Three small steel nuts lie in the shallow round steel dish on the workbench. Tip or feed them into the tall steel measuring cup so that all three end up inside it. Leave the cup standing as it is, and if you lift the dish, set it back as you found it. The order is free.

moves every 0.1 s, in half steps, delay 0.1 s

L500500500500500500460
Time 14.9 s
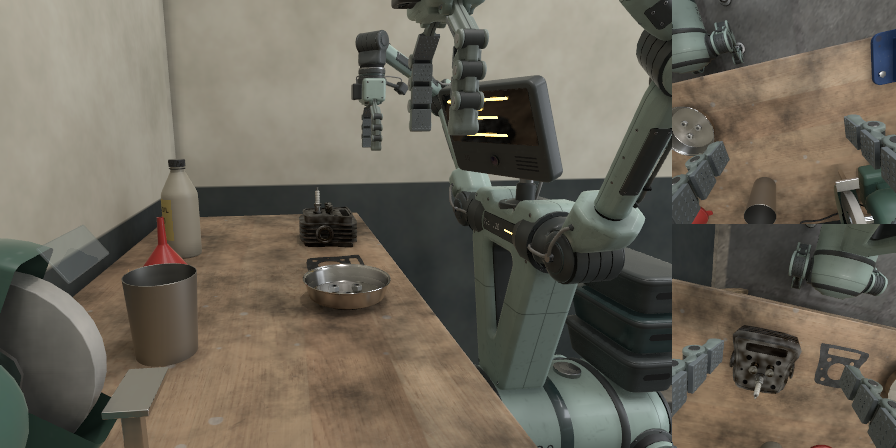C513 R516515530500600500510500401116e571483588 L519501364500600500510500401116e592480382

L502502512497508501460
L503506529495520502460e514508487
L505510550493532501500e519516476
L506516566490544502500e523518473
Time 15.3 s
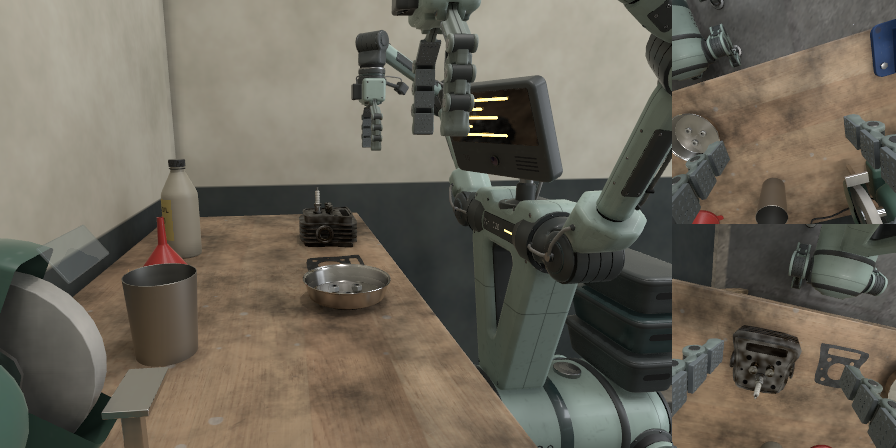C513 R516515530500600500510500401116e571483588 L520502368499600497500497400113e594481381

L507522575488550503460e526514481
L511526576488552503460
L510528574489552504460
L510532574490552502462
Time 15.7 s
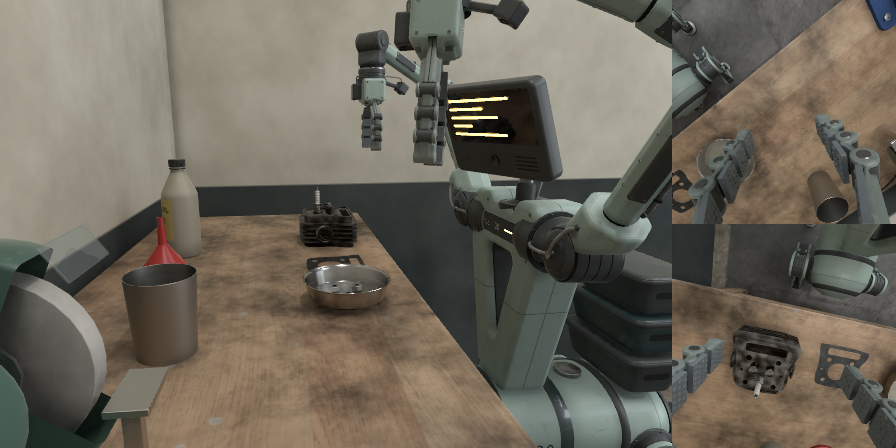C513 R516515530500600500510500401116e571483588 L521507382495599489468488406068e600484377

L510536572488554502500
L509538571488554503500
L509540571489552504500
L509542569490552502500
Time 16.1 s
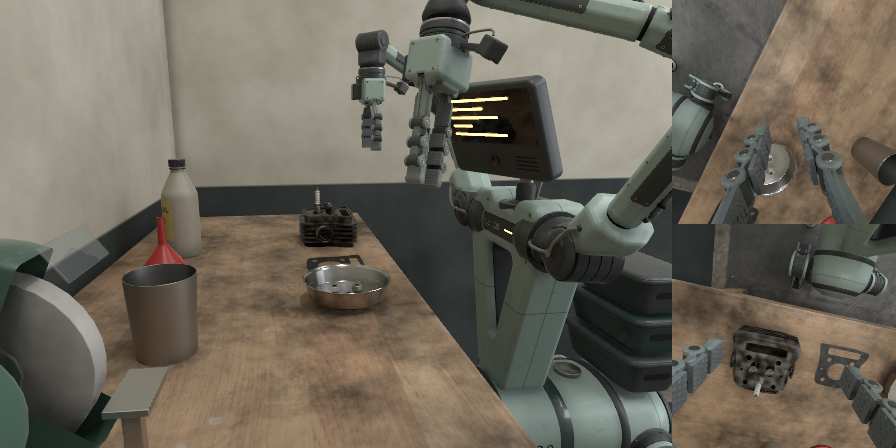C513 R516515530500600500510500401116e571483587 L523514398486597482434477428030e603485375

L506546566490552502500
L505548565490552502500
L504552563488554502500
L503556560488554502500
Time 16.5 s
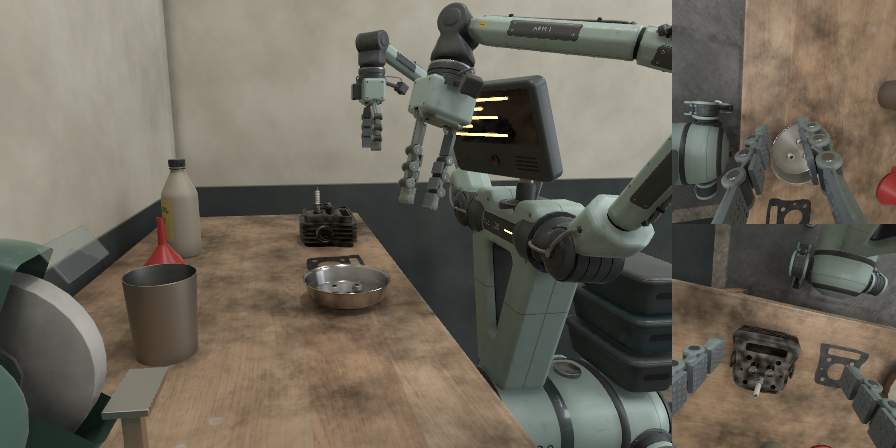C513 R516515530500600500510500401116e571483587 L525526415475595480411469467030e604487373

L498562556490554502500
L496566550490552502500
L492568540490552502500
L485568530490550502500
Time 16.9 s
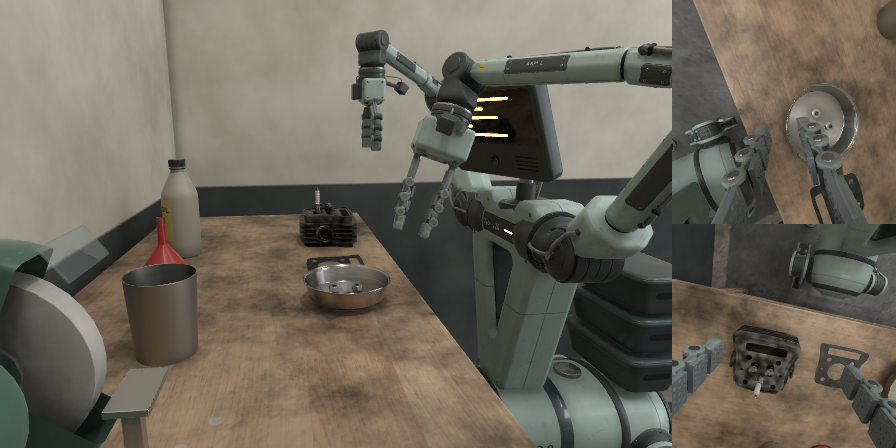C513 R516515530500600500510500401116e571483587 L525539427465592483406466508030e600488372

L484560517492538503500
L484548506496522500500
L488530502500510500500
hold
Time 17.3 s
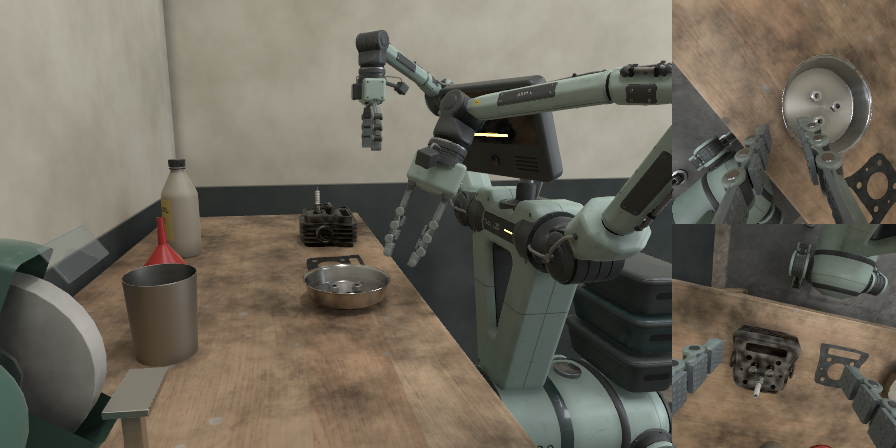C513 R516515530500600500510500401116e572483588 L521551430460591486411466532030e595490369

L500502500
L500500500500500500500
hold
L494510499
L487528499
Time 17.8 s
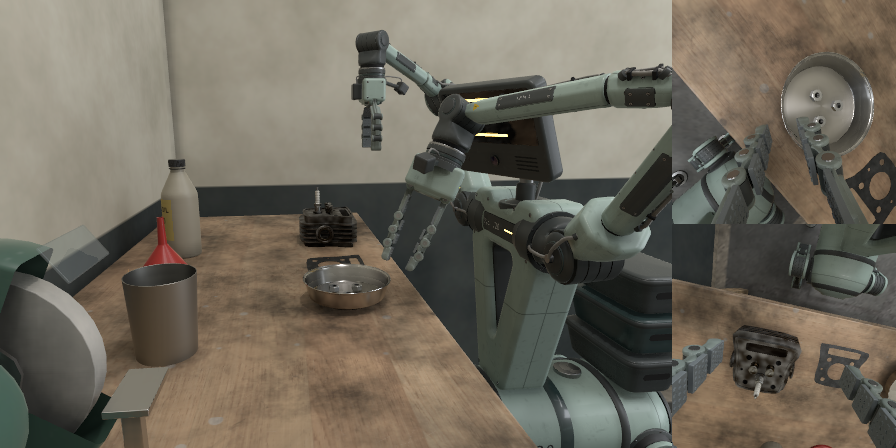C513 R516515530500600500510500401116e571483588 L521552430460591487412466532030e594491368

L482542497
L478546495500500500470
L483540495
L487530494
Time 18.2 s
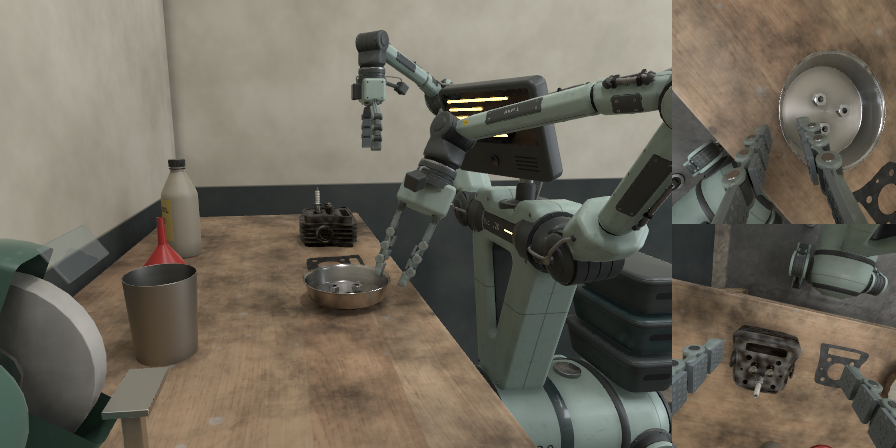C513 R516515530500600500510500401116e571483588 L517560429460591487412466532030e590491369

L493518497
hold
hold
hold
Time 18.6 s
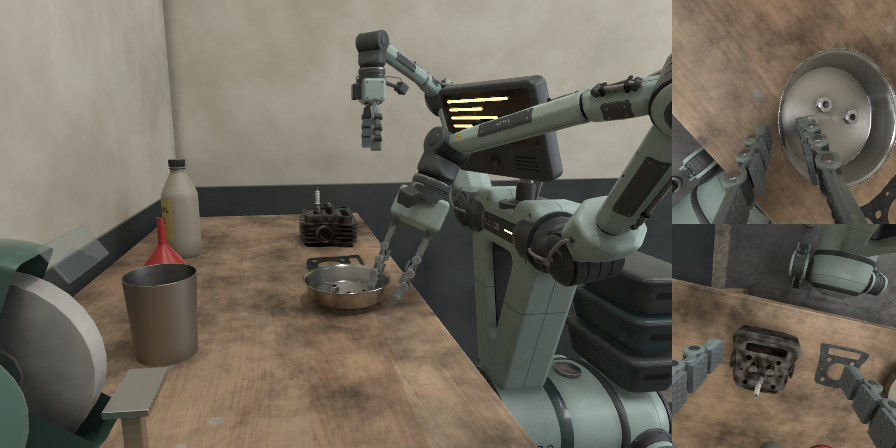C513 R516515530500600500510500401116e572483588 L515565429460591487412466532026e588491369

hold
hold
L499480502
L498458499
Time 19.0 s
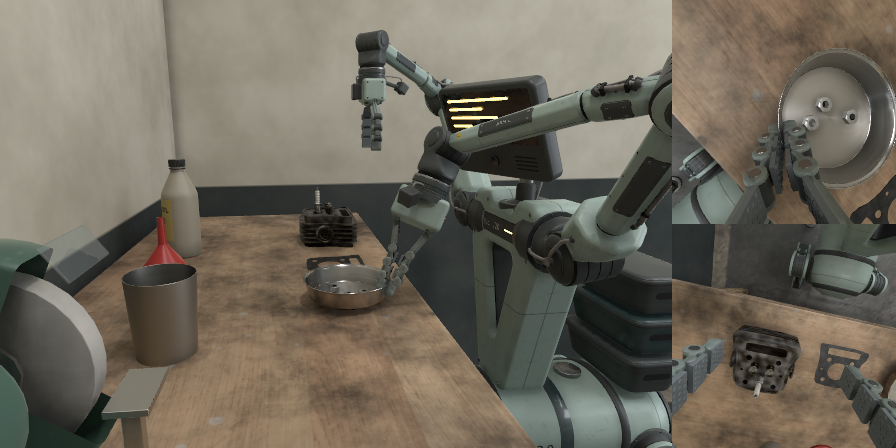C513 R516515530500600500510500401116e571483588 L515565429460591487412466532002e588491369

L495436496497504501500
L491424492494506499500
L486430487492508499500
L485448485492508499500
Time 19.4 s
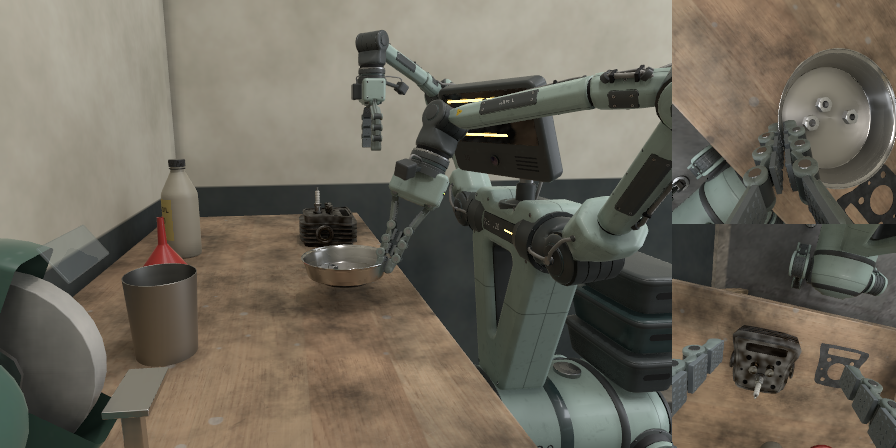C513 R516515530500600500510500401116e571483587 L515555428461591487412468535002e590490370

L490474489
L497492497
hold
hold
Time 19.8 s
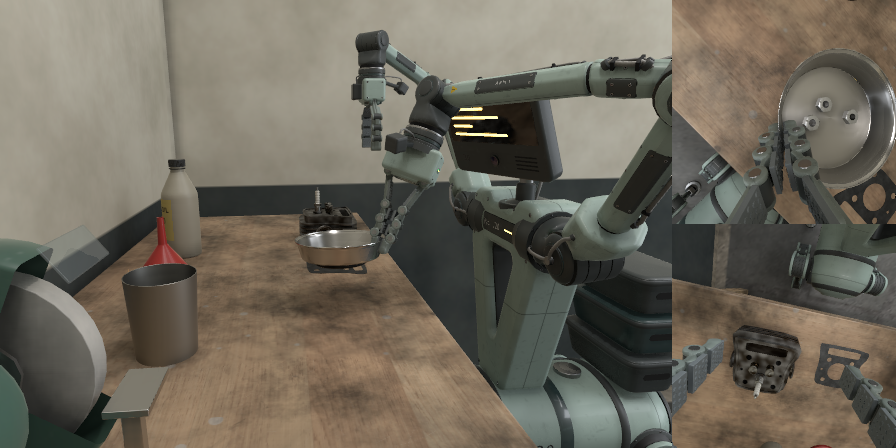C513 R516515530500600500510500401116e571483587 L512546425462591484413471540002e590489370

L482472481492508499500
L459444463484518497500
L443438449480522496500
L433442438475522498500
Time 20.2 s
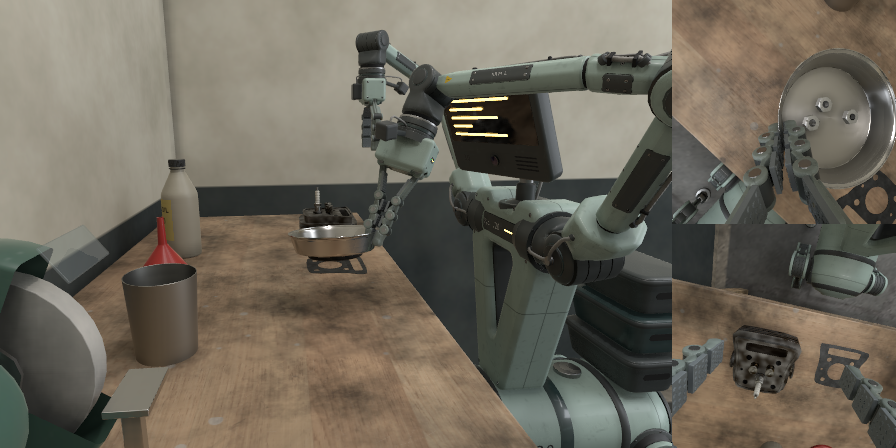C513 R516515530500600500510500401116e571483588 L508540421463591481415475547002e589489371

L425448433474524500500
L421456431474524500500
L417464429471526501500e457512499
L417468429471526503500e451520492
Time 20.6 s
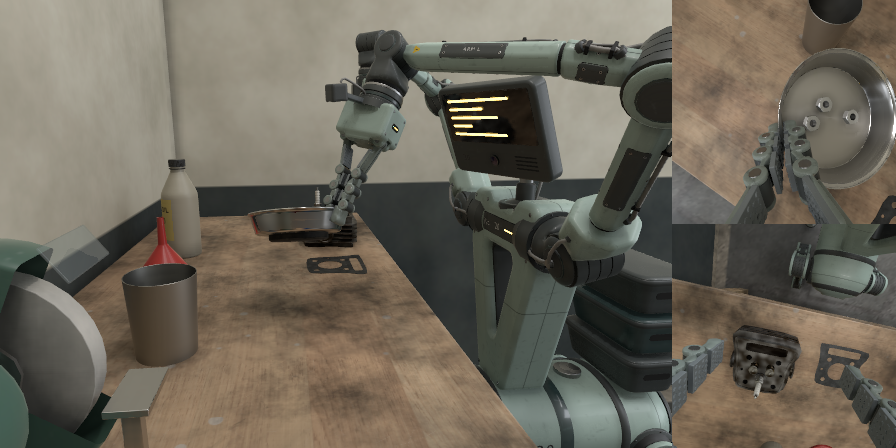C513 R516515530500600500510500401116e572483588 L492529407462588471425489565002e582488373

L415472429472526503500e459518495
L413474430474526504500
L412478432473526506500
L412480432473526508500
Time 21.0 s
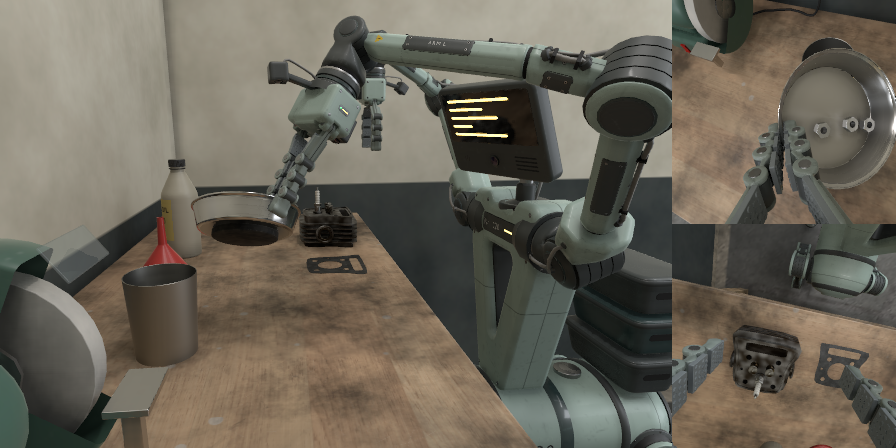C513 R516515530500600500510500401116e572483587 L476523393457582463437503578002e572491373

L412480432472526510500
L411482433471528511500
L414486437473528512500
L419488441476524511500
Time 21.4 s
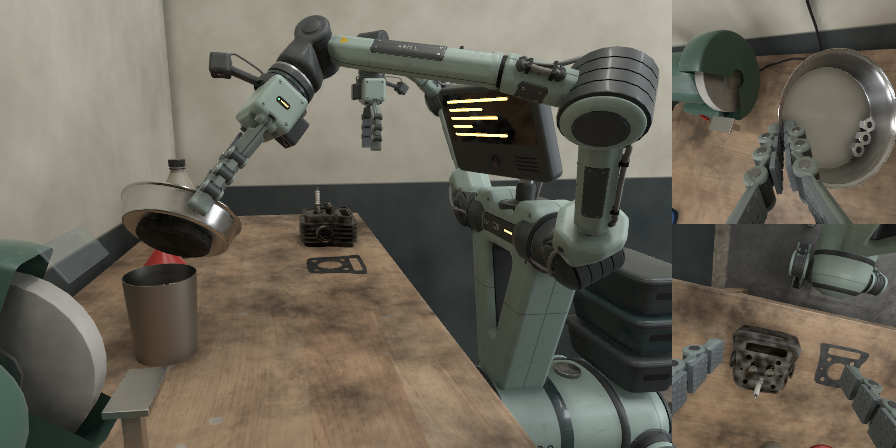C513 R516515530500600500510500401116e572483587 L454519376445571455455520587002e565494373

L437490453481518509500
L458492471487514510500
L480492487
L496496498498504504500
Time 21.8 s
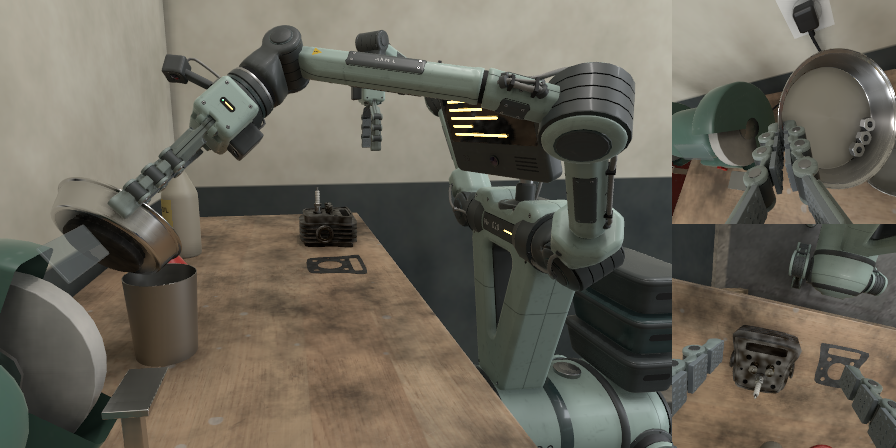C513 R516515530500600500510500401116e572483587 L440518365435561454466531589002e560497373

hold
hold
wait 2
L499496502
hold
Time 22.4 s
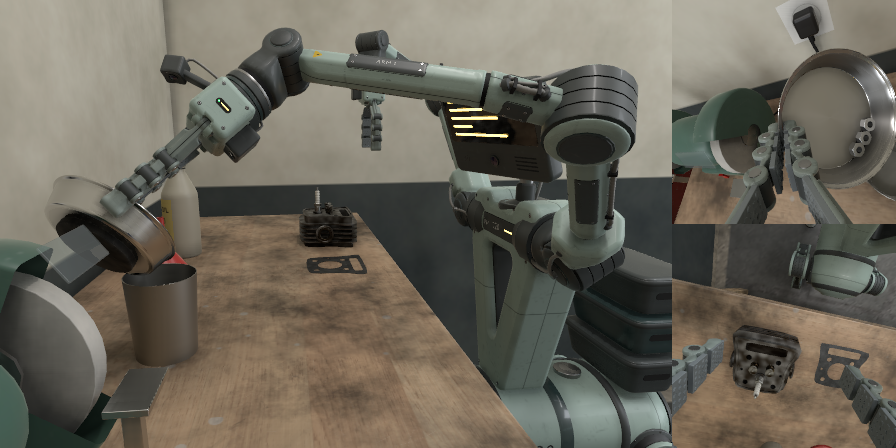C513 R516515530500600500510500401116e571483587 L439518365434559455467532589002e561498372

hold
hold
L505494509493500506500
L508490517483500508500e510494498
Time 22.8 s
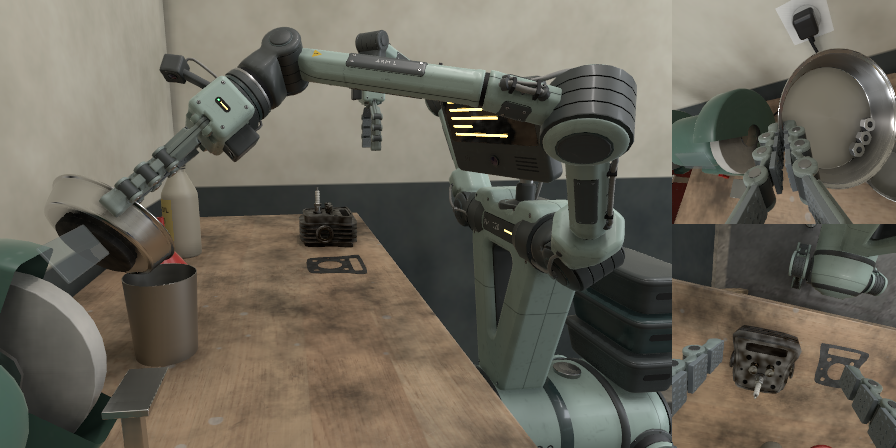C513 R516515530500600500510500401116e571483587 L439517365433559455467531589002e561498372

L513488525476500511500e508502492
L515488530470500515500e508502492
L514490532467500516500e506502496
L515492530467500516500e498508495
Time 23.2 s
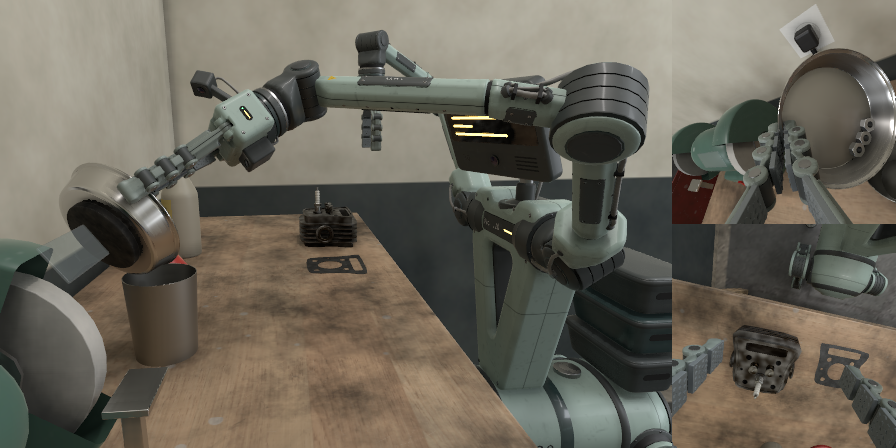C513 R516515530500600500510500401116e571483587 L441516370429544445464545582002e563497371

L514492532467500516500e492512492
L514490532466500514500e488514493
L514490532468500514500e487508499
L513494530472500514500e489502504
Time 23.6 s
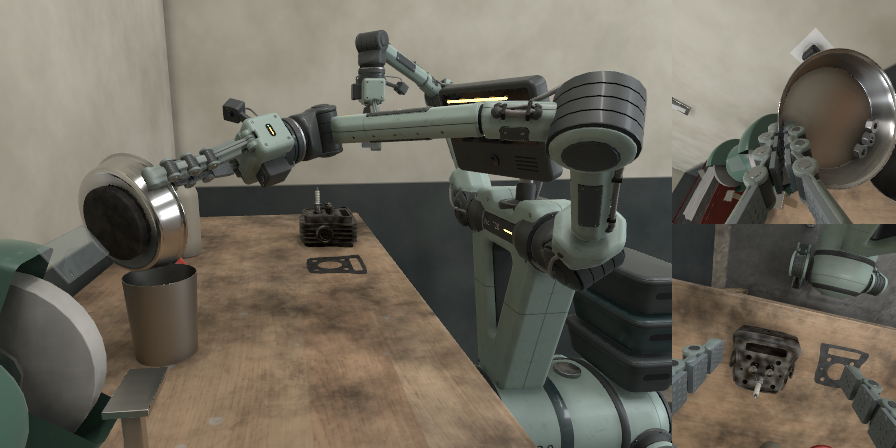C513 R516515530500600500510500401116e571483587 L445514378425517436457562566002e561499370

L512496527475500513500e486506503
L510498526476500511500e481516498
L510500526476500511500e478524495
L511502524476500511500e478524495
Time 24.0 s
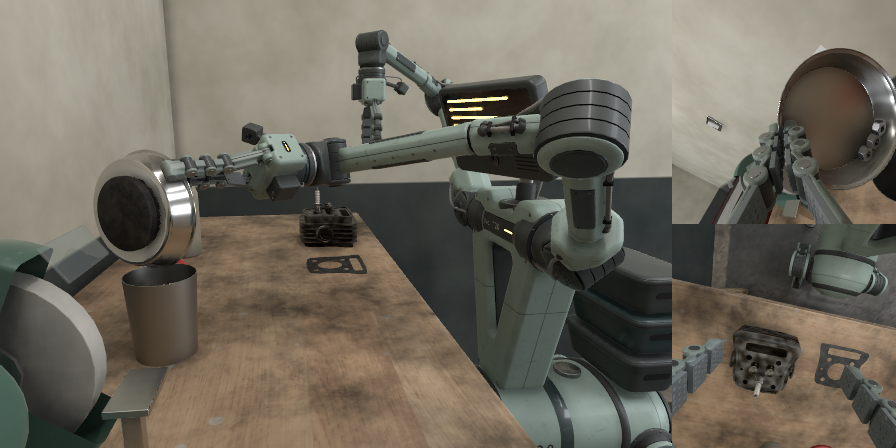C513 R516515530500600500510500401116e571483588 L448513384425497434451569553002e558501370

L512502523477500512500e480514500
L509502519480500511500e486504507
L505502513489500506500e491500507
hold
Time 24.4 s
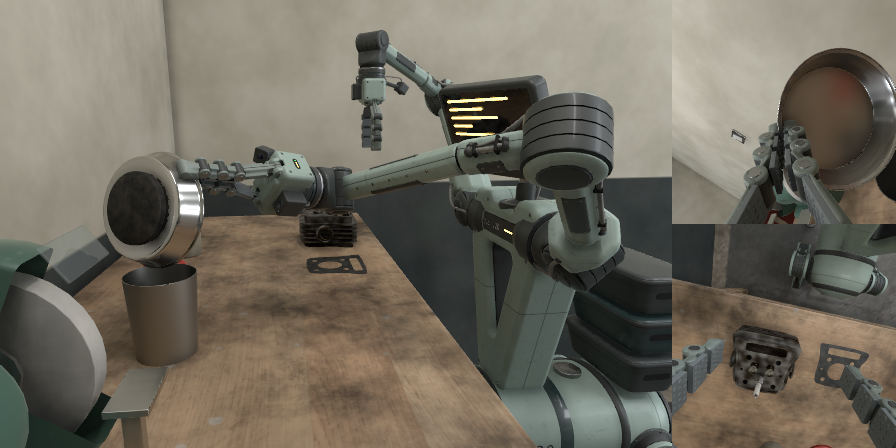C513 R516515530500600500510500401116e571483588 L450514388425481436446573542002e554504370

hold
L500498500499500502500
hold
L504498502
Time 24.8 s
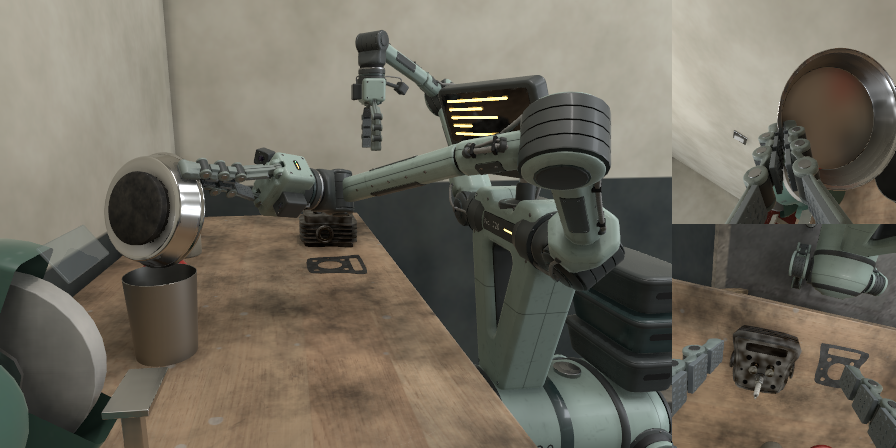C513 R516515530500600500510500401116e571483588 L450514389426480436445573541002e554504370

L517500507511496500500
L535502515525492502500
L552502525538488503500
L565506530547484503500
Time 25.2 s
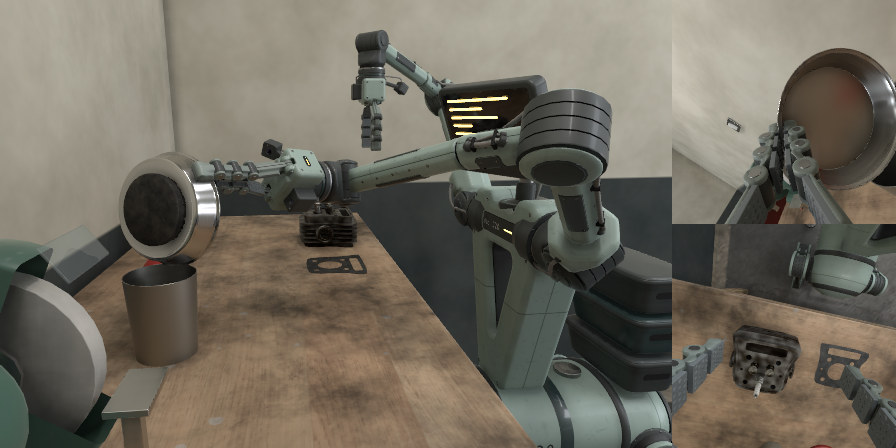C513 R516515530500600500510500401116e571483588 L455515391428489431444567548002e554503371

L572510535552482501500e493496510
L571514537554482501500e492500508
L571518537553482503500e502486512
L572518540553482503500e518464519
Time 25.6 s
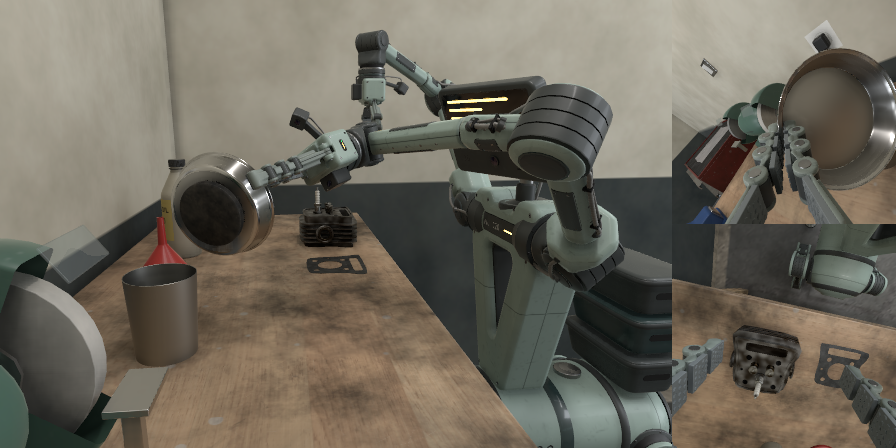C513 R516515530500600500510500401116e571483587 L471518399437519424437545563002e554502373

L573520542553482503500e534454521
L573524542554482501500e544452519
L573530542554482501500e545464511
L572532544554482501500e545474502
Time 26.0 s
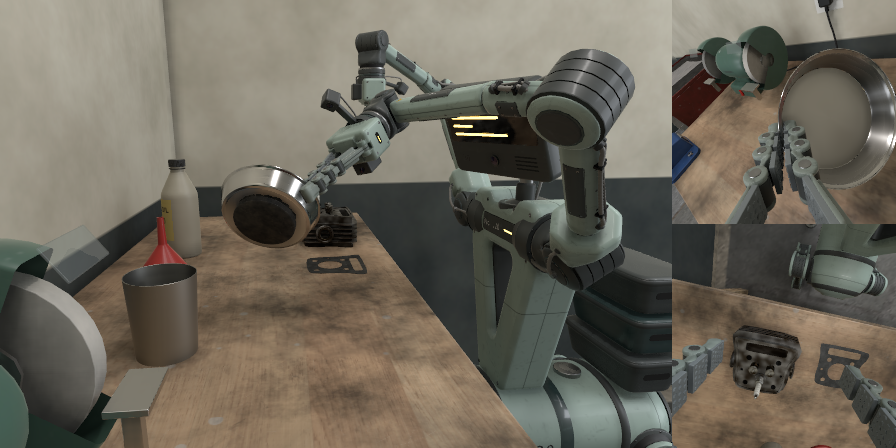C513 R516515530500600500510500401116e571483587 L486523408447548430428518567002e560493377

L572538546554482501500e537490490
L570542545556482502500
L565552546556482500500
L562558544555482500500
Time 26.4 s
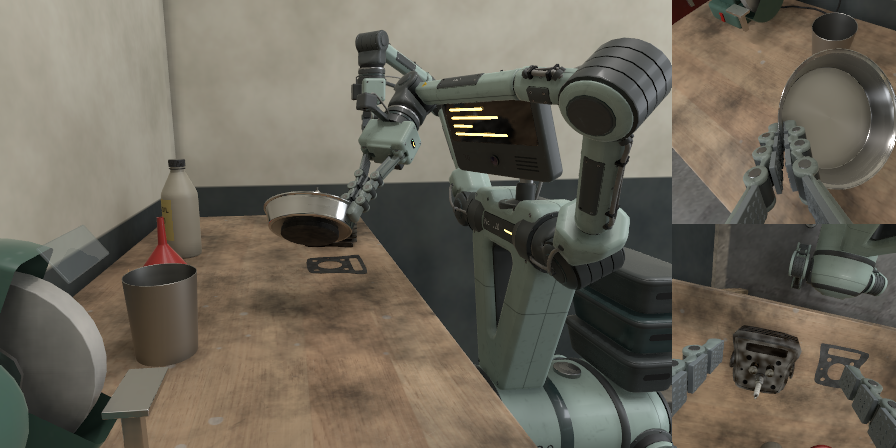C513 R516515530500600500510500401116e571483587 L502532418454572448420491559002e568491375

L554568541554482501500
L547578538554484501500
L535588530548486499500e510558447
L524592521539488500500
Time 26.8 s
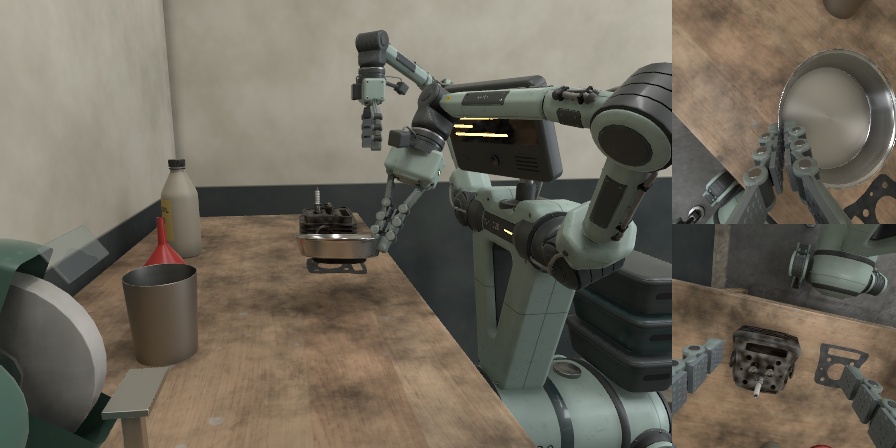C513 R516515530500600500510500401116e571483588 L513547427458587475414471542002e573498366

L512576512524492500500
L507554505511496500500
L501532503
L500520500503500499524
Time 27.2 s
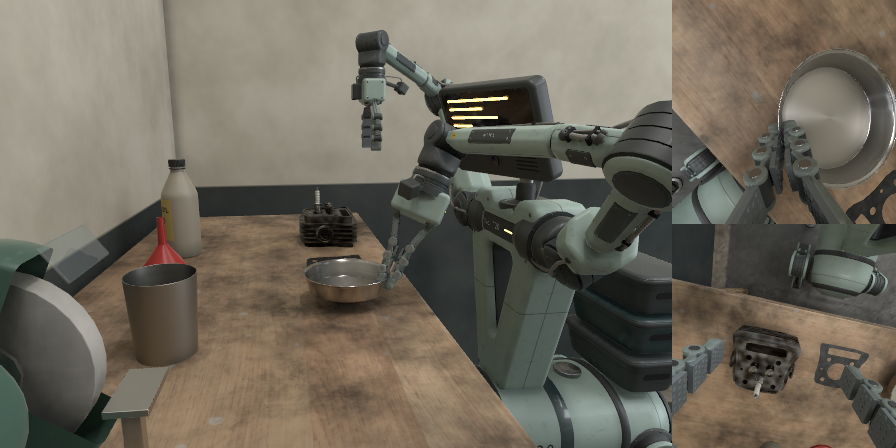C513 R516515530500600500510500401116e572483588 L515562429460590486412466532002e573507359

L500510500
hold
hold
hold
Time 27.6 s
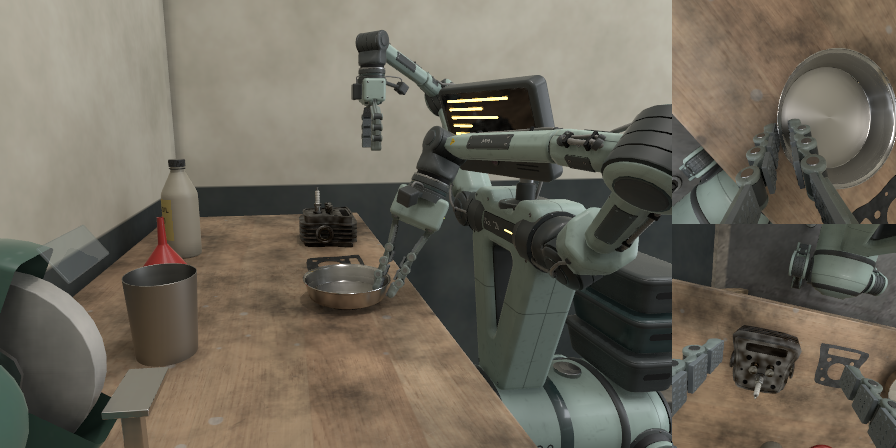C513 R516515530500600500510500401116e571483588 L515565429460591487412466532018e573508358

hold
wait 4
L501500498
hold
hold
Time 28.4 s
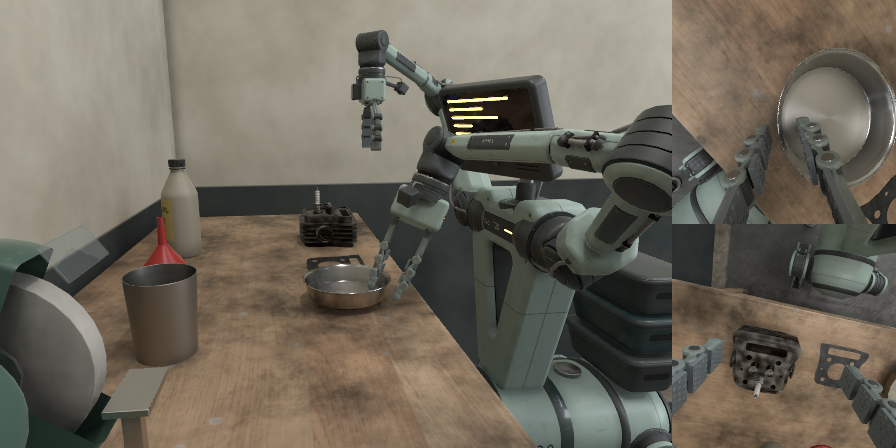C513 R516515530500600500510500401116e571483588 L515565429460591487412466532030e573508358

hold
L509478504500500500520
L519452506500500500540e511488505
L527422509498500499540e516478509
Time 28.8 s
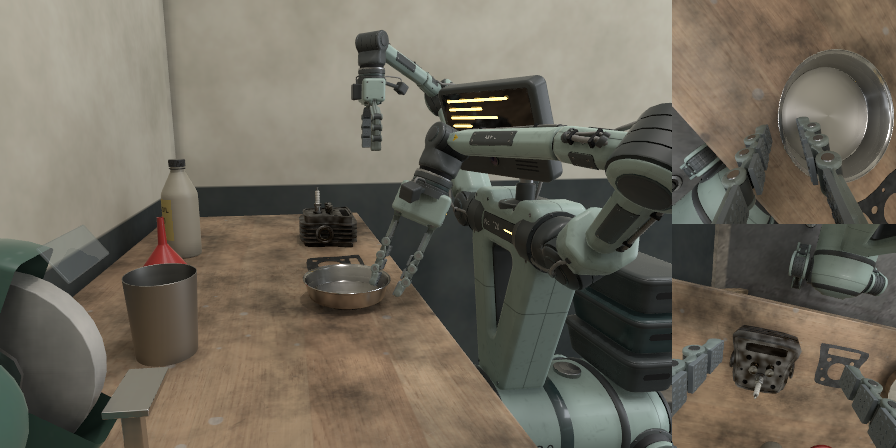C513 R516515530500600500510500401116e571483588 L517561429460591487412466532030e574508358

L527404509500500500540e522470516
L523398508500500500540e521468518
L515402504500500500532e514470519
L506426502
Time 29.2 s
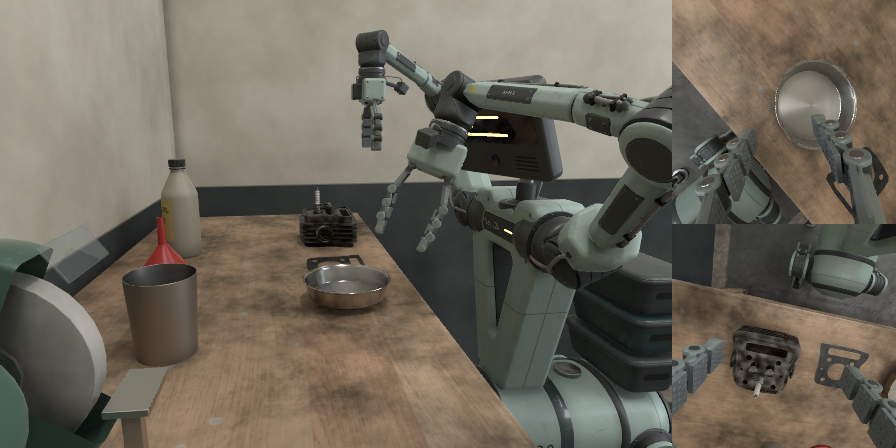C513 R516515530500600500510500401116e571483587 L522540431460591487412465532068e578502361

L499450502
L498476499
hold
hold
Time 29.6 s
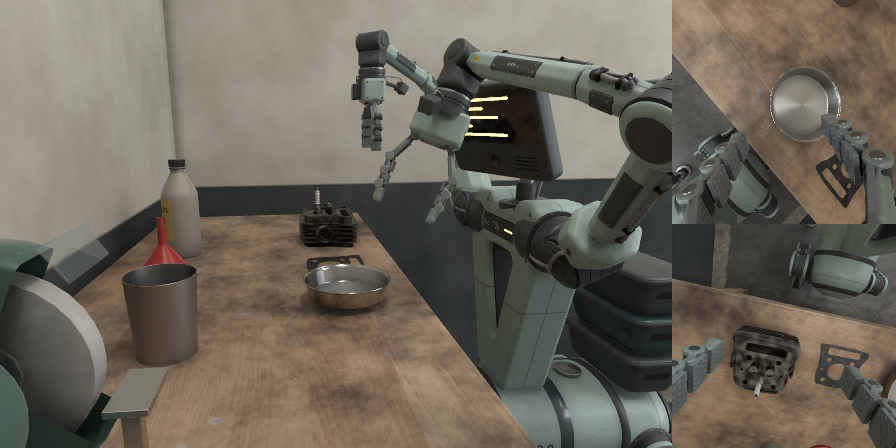C513 R516515530500600500510500401116e571483588 L522531431460591487412466532080e579498364

L500500500
hold
hold
hold
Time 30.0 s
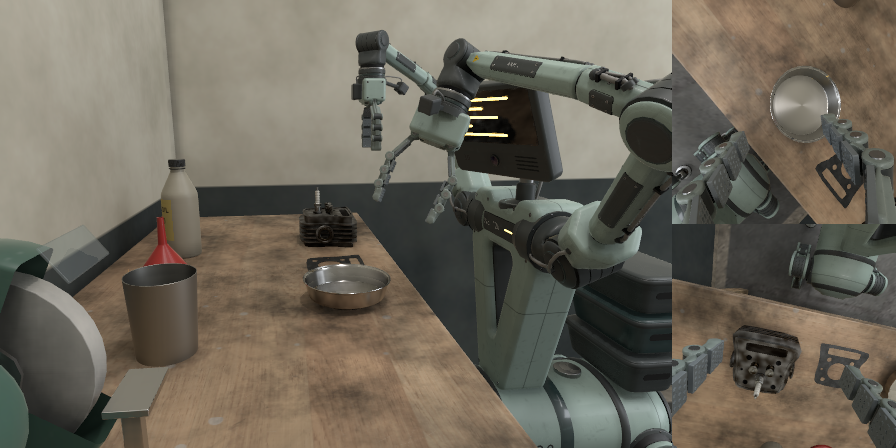C513 R516515530500600500510500401116e571483588 L522531431460591487412466532080e579498364

hold
hold
hold
hold
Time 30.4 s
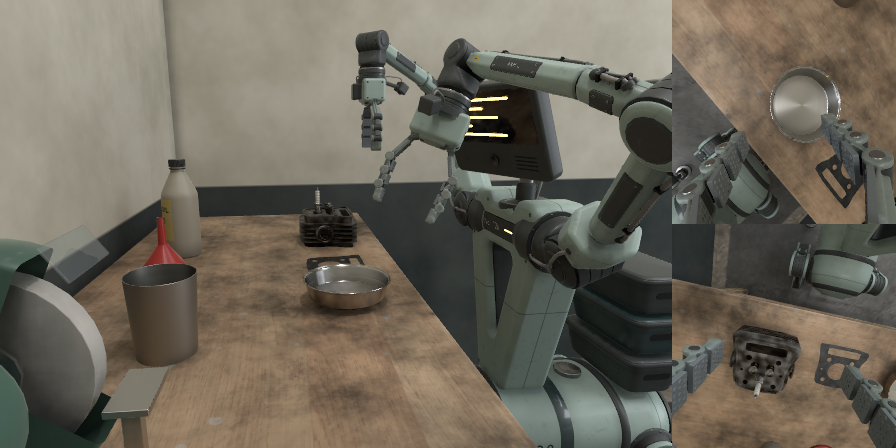C513 R516515530500600500510500401116e571483588 L522531431460591487412466532080e579498364

done
